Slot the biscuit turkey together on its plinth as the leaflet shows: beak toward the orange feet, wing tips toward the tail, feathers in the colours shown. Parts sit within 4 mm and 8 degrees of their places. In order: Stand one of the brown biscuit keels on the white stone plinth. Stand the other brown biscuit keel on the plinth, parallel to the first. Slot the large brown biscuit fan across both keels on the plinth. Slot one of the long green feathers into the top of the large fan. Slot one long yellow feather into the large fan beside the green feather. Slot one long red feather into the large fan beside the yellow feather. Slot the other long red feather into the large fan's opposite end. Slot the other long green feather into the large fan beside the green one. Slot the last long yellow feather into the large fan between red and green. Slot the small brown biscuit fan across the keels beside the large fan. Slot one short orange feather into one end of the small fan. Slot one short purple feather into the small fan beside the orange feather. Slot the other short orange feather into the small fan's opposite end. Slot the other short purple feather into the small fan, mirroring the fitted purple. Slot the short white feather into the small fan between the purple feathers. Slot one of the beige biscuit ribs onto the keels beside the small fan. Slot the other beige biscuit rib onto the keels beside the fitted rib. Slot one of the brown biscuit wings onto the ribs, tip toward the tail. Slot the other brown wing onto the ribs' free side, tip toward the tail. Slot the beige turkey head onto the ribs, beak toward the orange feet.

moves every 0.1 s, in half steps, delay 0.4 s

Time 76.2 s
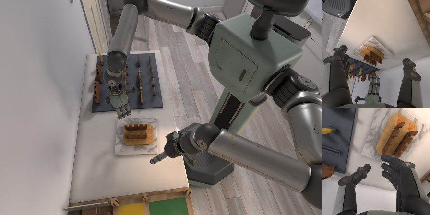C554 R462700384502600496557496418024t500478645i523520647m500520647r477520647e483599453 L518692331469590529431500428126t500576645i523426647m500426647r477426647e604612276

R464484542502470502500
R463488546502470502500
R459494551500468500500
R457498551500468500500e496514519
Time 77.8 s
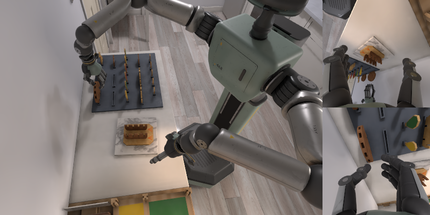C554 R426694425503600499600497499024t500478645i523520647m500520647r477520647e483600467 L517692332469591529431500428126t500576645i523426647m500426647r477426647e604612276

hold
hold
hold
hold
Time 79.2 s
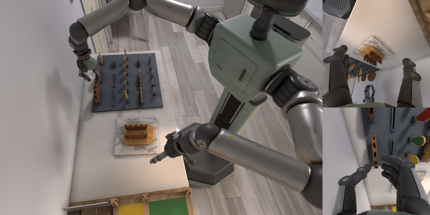C554 R420693432503600500599497513024t500478645i523520647m500520647r477520647e483601465 L517692332469591529431500428126t500576645i523426647m500426647r477426647e604612276

R504542502
R502544502
R502542500
R504540500e493538495
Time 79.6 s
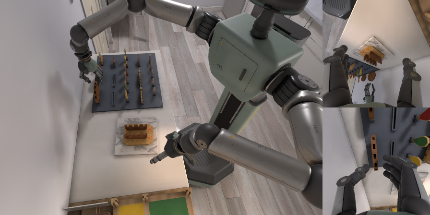C554 R420698432503600500599497513033t500474645i523525647m500525647r477525647e482604466 L518692332469591529431500428126t500576645i523426647m500426647r477426647e604612276

R502532502
R502522504
R502514502
R504506502
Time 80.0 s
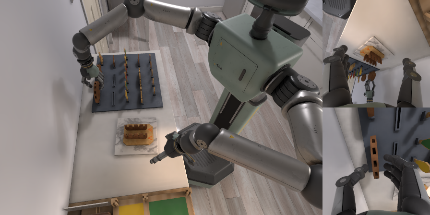C554 R420708432504600500599496513036t500472645i523526647m500526647r477526647e480611466 L517692332469591529431500428126t500576645i523426647m500426647r477426647e604612276

hold
hold
hold
Rt500504500i500496500m500497500r500496500
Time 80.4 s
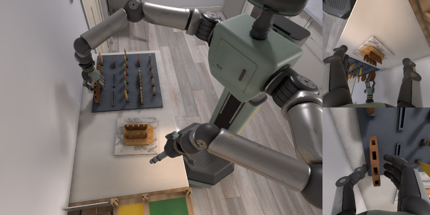C554 R420714432504600500599496513036t500472645i523526647m500526647r477526647e480616466 L517692332469591529431500428126t500576645i523426647m500426647r477426647e604612276

Rt500506500i500494500m500495500r500495500
Ri500494500m500495500r500495500
Rt500506500i500494500m500495500r500495500
Rt500506500i500494500m500495500r500495500
Rt500506500i500494500m500495500r500495500
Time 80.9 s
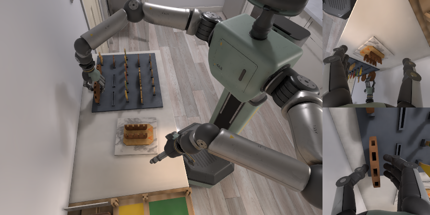C554 R420714432503600500599497513033t500474645i523524647m500524647r477524647e480616466 L517692332469591529431500428126t500576645i523426647m500426647r477426647e604612276

Rt500506500i500494500m500495500r500494500
Rt500506500i500494500m500495500r500494500
Rt500506500i500494500m500495500r500494500
Rt500501499i500499499m500495500r500499499
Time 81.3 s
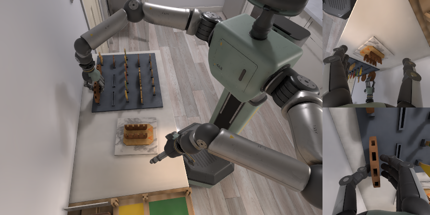C554 R420714432503600500599497513020t500481645i523517647m500518647r477518647e480616466 L517692332469591529431500428126t500576645i523426647m500426647r477426647e604612276

Rt500505498i500496498m500499499r500497499
Rt500511495i500494497m500497498r500495498
Rt500517493i500491497m500494497r500492497
Rt500517493i500490497m500493498r500491497
hold
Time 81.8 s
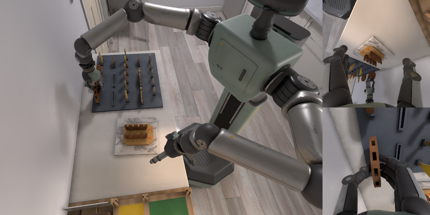C554 R420714432503600500599497512012t500483646i523513647m500513647r477514647e480616466 L518692332469591529431500428126t500576645i523426647m500426647r477426647e604612276

Ri500490496m500493497
R502496500
R502484498
R504468496
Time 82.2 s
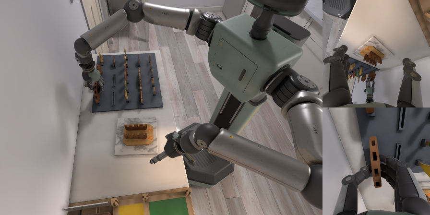C554 R420714432503600500599497513010t500485645i523512647m500513647r477513647e480616466 L517692332469591529431500428126t500576645i523426647m500426647r477426647e604612276

R509452489
R516446478
R520452460
R524462443
R527468437
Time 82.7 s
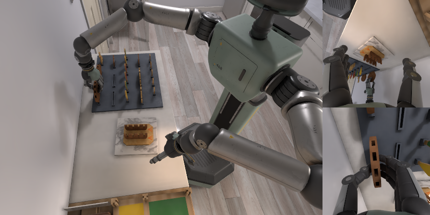C554 R420711432504600500599496512010t500485645i523512647m500513646r477513647e480614466 L517692332469591529431500428126t500576645i523426647m500426647r477426647e604612276

R527470437
R527470439
R528470441
R531470438
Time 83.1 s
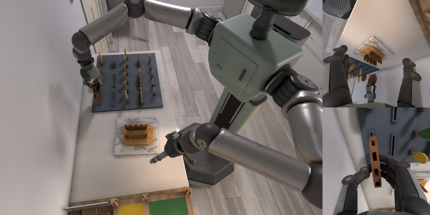C554 R423702424503600500599497513010t500485645i523512647m500513646r477513647e481609464 L518692332469591529431500428126t500576645i523426647m500426647r477426647e604612276

R536472440e508478461
R542480447
R550488456498502500500e506484483
R556492460
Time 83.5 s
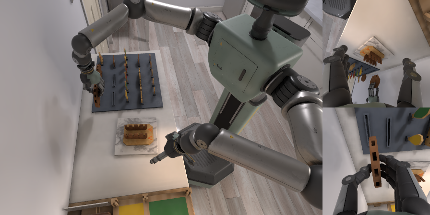C554 R429696410503600501599497513010t500485645i523512647m500513646r477513647e481606457 L517692332469591529431500428126t500576645i523426647m500426647r477426647e604612276

R560492459500504500500
R562492457e504484481
R562494459500502498500
R562492459500502498500e506488479
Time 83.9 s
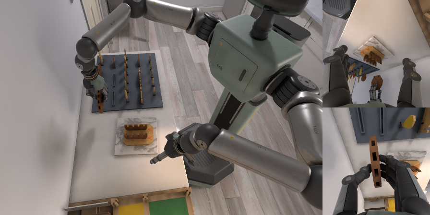C554 R437692398503600500599497512010t500485645i523512647m500513646r477513647e482602453 L518692331469591529431500428126t500576645i523426647m500426647r477426647e604612276

R560496459500504500500
R559494455498504500500
R560496457
R558500457500502498500
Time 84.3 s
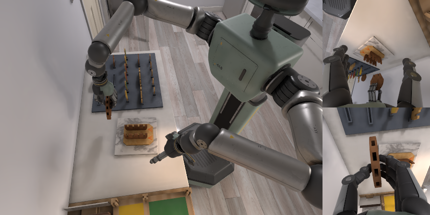C554 R450691388503600500599497510010t500485645i523512647m500513646r477513647e483599451 L518692332469591529431500428126t500576645i523426647m500426647r477426647e604612276

R552506456e509494457
R538516464500502500500e512490458
R525522475
R513524489
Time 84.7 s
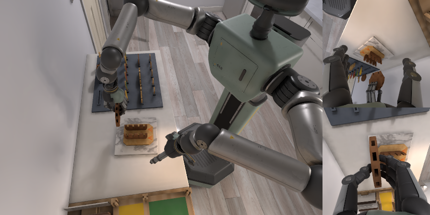C554 R462690379503600500600497507010t500485645i523512647m500513646r477513647e484598447 L518692332469591529431500428126t500576645i523426647m500426647r477426647e604612276

R506518495
R504508500
hold
R502498502
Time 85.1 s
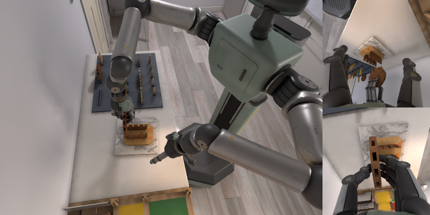C554 R471694370503600500600497506010t500485645i523512647m500513646r477513647e486597439 L518692331469590529431500428126t500576645i523426647m500426647r477426647e604612276

hold
hold
hold
R500498504
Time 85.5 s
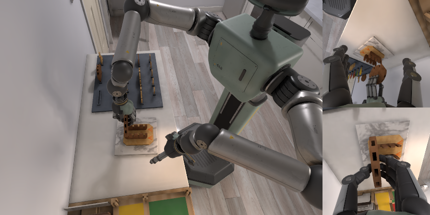C554 R471696369504600500600496506010t500485645i523512647m500513646r477513647e485599438 L518692332469591529431500428126t500576645i523426647m500426647r477426647e604612276

hold
hold
Ri500491497m500493498r500490496
hold
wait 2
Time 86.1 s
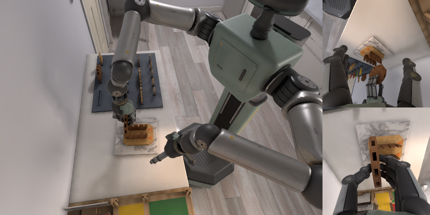C554 R471696370504600500600496506010t500485645i523512647m500513646r477513647e485599438 L518692331469590529431500428126t500576645i523426647m500426647r477426647e604612276

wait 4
R500500504
R498500504502502498500
R498500504502504498500
R500502502
R502504502
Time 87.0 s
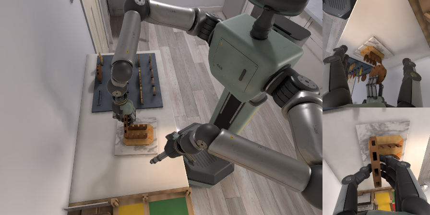C554 R471696370504600500600496506010t500485645i523512647m500513647r477513647e485599438 L518692331469590529431500428126t500576645i523426647m500426647r477426647e604612276

R502506502
R502506502
R502508502
R502508502
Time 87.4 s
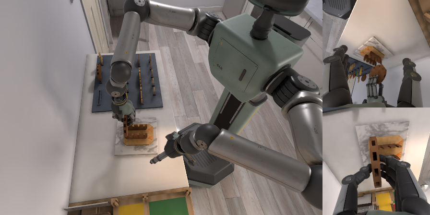C554 R471697370505600501600495504010t500485645i523512647m500513647r477513647e485600438 L518692331469590529431500428126t500576645i523426647m500426647r477426647e604612276

R500508502
R500508502
R502510504
R502510504
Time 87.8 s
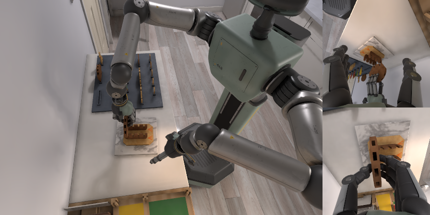C554 R471699370505600501600495504010t500485645i523512647m500513647r477513647e485601438 L518692331469590529431500428126t500576645i523426647m500426647r477426647e604612276

R502508502
R502506502
R502506504
R500508504
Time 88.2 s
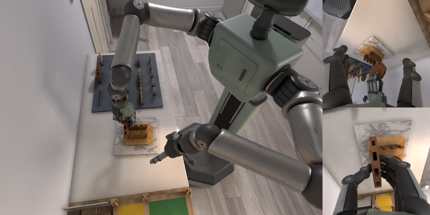C554 R471701370505600501600495504010t500485645i523512647m500513647r477513647e484602437 L518692331469590529431500428126t500576645i523426647m500426647r477426647e604612276

R500508502
R500508502
R502510502
R502510502
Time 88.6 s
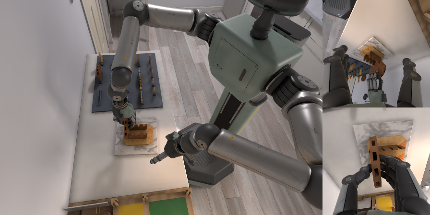C554 R471704370505600501600495504010t500485645i523512647m500513647r477513647e484603437 L518692331469590529431500428126t500576645i523426647m500426647r477426647e604612276

R502508502
R502506502
R502506502
R500506502
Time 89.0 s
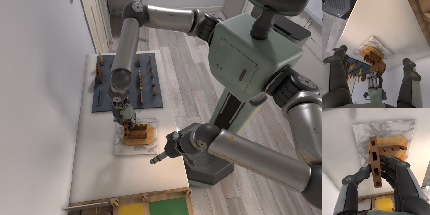C554 R471706370505600501600495504010t500485645i523512647m500513647r477513647e484605437 L518692331469590529431500428126t500576645i523426647m500426647r477426647e604612276

R500504502
R502502502
hold
R502502504
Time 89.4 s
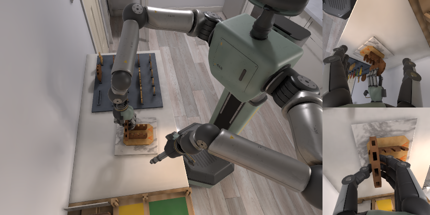C554 R471708370505600501600495504010t500485645i523512647m500513647r477513647e484606437 L518692331469591529431500428126t500576645i523426647m500426647r477426647e604612276

hold
hold
hold
Rt500509497i500494498m500496499r500495498
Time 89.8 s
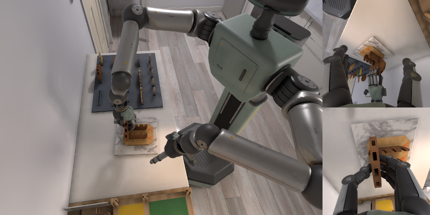C554 R471709370505600501600495504010t500485645i523512647m500513646r477513647e484607437 L518692331469590529431500428126t500576645i523426647m500426647r477426647e604612276

Rt500501500i500499500m500499500r500499500
Rt500499500i500501500m500501500r500501500
hold
Rt500500499i500501500m500501500r500501500
Rt500499500i500501500m500501500r500501500
Rt500496500i500505500m500505500r500505500
Rt500492499i500509499m500508499r500507499
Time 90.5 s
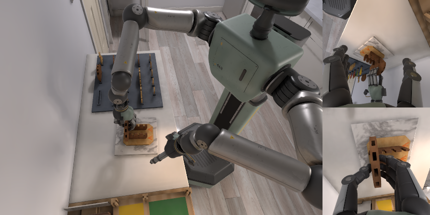C554 R471709370505600501600495504012t500484646i523513648m500514647r477514647e483607437 L518692331469590529431500428126t500576645i523426647m500426647r477426647e604612276

Rt500489499i500511499m500510500r500510500
Rt500492499m500508500r500508500
Rt500495500
hold
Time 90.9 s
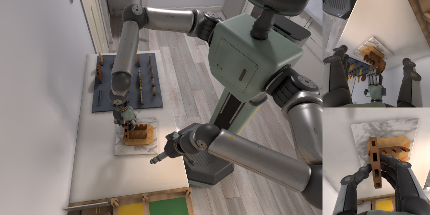C554 R471709370505600501600495504016t500482645i523515648m500516647r477516647e483607437 L518692331469591529431500428126t500576645i523426647m500426647r477426647e604612276

hold
hold
hold
R502492502e505490489
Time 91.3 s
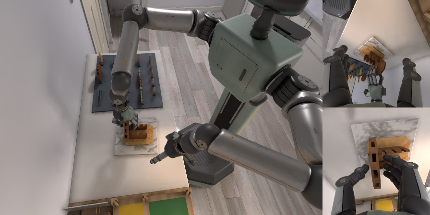C554 R471709370505600501600495504035t500473645i523526647m500526647r477526647e483607437 L518692331469590529431500428126t500576645i523426647m500426647r477426647e604612276

R502484502e505482489 L502500502e494496501
R502478500e501482492 Le494492501
R500474502500500500500e501478492 Le492488499
R500468502e501472492 Le492486499
R502462502e501468494 Le490484499
R502462502e501466494 Le490484501
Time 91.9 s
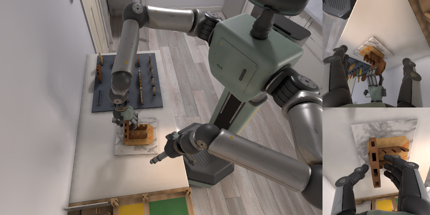C554 R471708370505600501600495504036t500472645i523526647m500526647r477526647e484604436 L518692331469591529431500428126t500576645i523426647m500426647r477426647e604611276

R502458502e501464494 Le490484501
R502458502e501464494 Le490482501
R502458502e501464494 Le490482501
R500462502e501466494 Le492484501
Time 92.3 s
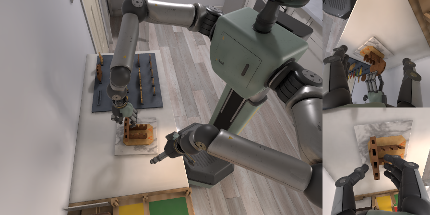C554 R471701370505600501600495504036t500472645i523526647m500526647r477526647e484598436 L518692331469591529431500428126t500576645i523426647m500426647r477426647e603608275

R500464502e499470494 Le492486501
R502468504e499472494 Le490484501
R502474504e501476494 Le492486503
R502482502e501484494 L500498502e494492503
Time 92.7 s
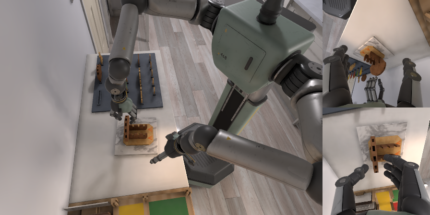C554 R471692370505600501600495504036t500472645i523526647m500526647r477526647e484589436 L518692332469591529431500428126t500576645i523426647m500426647r477426647e602604275

R502486502 L500496502
hold
hold
hold
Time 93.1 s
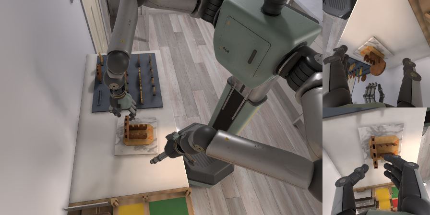C554 R471686370505600501600495504036t500472645i523526647m500526647r477526647e484582436 L518692331469591529431500428126t500576645i523426647m500426647r477426647e601600276

hold
R498500522
R495502545500498500500
R490506572
R488508590500496500500
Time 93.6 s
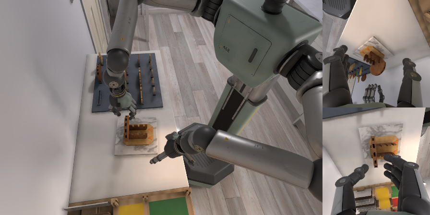C554 R471684370505600501600495504036t500472645i523526647m500526647r477526647e484581436 L517692331469590529431500428126t500576645i523426647m500426647r477426647e601600276

R487508598
R488508596500496500500
R488508596500496498500e495514583
R488506594500496498500
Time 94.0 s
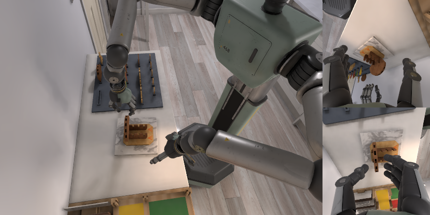C554 R470685379505600501600495505036t500472645i523526647m500526647r477526647e482581444 L518692331469590529431500428126t500576645i523426647m500426647r477426647e601600276

R488506596500496500500
R491506598
R491504598500498500500
R491506598500496500500
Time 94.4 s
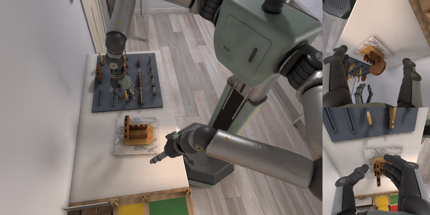C554 R467687399505600501600495508036t500472645i523526647m500526647r477526647e481582463 L517692332469590529431500428126t500576645i523426647m500426647r477426647e601600276

R486506596
R484506594502498500500
R486506592e528526567
R488508594
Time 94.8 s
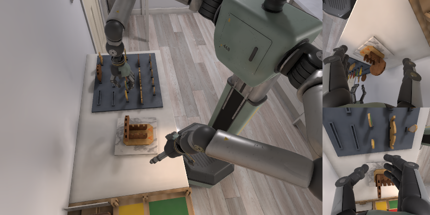C554 R464689420505600500599495511036t500472645i523526647m500526647r477526647e484584483 L517692332469591529431500428126t500576645i523426647m500426647r477426647e600599276

R490506596500500500500
R488502594
R488502594
R488502592
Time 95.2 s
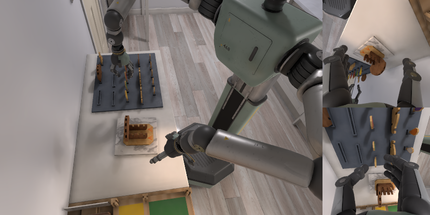C554 R461691441505600501599495513036t500472645i523526647m500526647r477526647e490589499 L517692332469591529431500428126t500576645i523426647m500426647r477426647e600599276

R488504594
R488504594
R490500596
R490498594 L504498500
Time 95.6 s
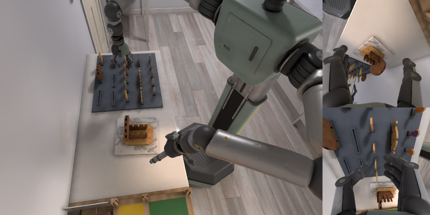C554 R458692462505600500599495513036t500472645i523526647m500526647r477526647e499594513 L517692332469591529431500428126t500576645i523426647m500426647r477426647e600599276

R490502594
R490504594
R490506594
R490506592
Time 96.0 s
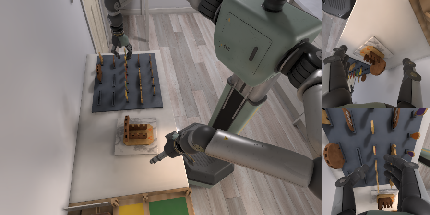C554 R455693482506600500599494513036t500472645i523526647m500526647r477526647e508600523 L517692332469591529431500428126t500576645i523426647m500426647r477426647e600599276

R491504581
R493500565
R495498549
R498498534
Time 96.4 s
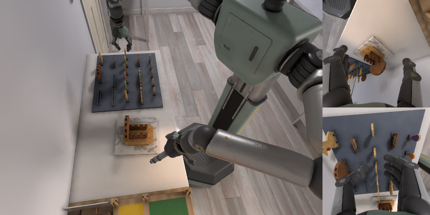C554 R453694503506600500599495513036t500472645i523526647m500526647r477526647e514603528 L517692332469591529431500428126t500576645i523426647m500426647r477426647e600599276

R500496518
R503496506
hold
hold
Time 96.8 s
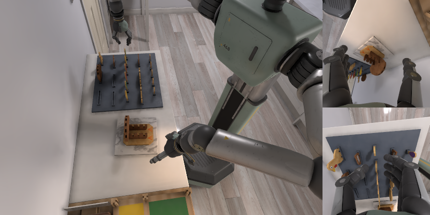C554 R451695518506600500599494513036t500472645i523526647m500526647r477526647e516604529 L517692332469591529431500428126t500576645i523426647m500426647r477426647e600599276

hold
hold
R504496498
R504496496
hold
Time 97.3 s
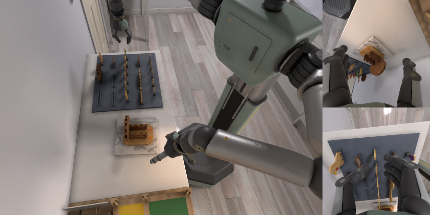C554 R451695521505600501599495513036t500472645i523526647m500526647r477526647e516604529 L517692332469591529431500428126t500576645i523426647m500426647r477426647e600599276

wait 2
Rt500498501i500503501m500502501r500503501
Rt500488504i500520503m500512503r500520503
Rt500471505i500547499m500529504r500547499
Rt500458500i500560489m500540500r500558490
Rt500463497i500548485m500534497r500549484
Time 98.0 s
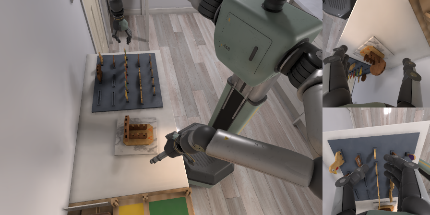C554 R451695520505600501599495513036t500472645i523526647m500526647r477526647e516604529 L517692332469591529431500428126t500576645i523426647m500426647r477426647e600599276

Rt500477495i500532483m500521495r500528486
Rt500488496m500509497r500514491
Rt500495498i500509493r500509493
Rr500507494
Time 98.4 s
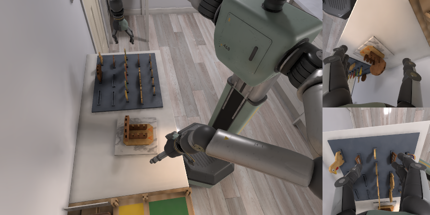C554 R451695520505600501599495513087t500448650i523569648m500553651r477568648e516604529 L517692332469591529431500428126t500576645i523426647m500426647r477426647e600599276

Rt500494496i500497503m500500499r500492506
Rt500502501i500492507m500490503r500492506
Rt500514505r500492506
Rt500514506i500492506m500490503r500491506
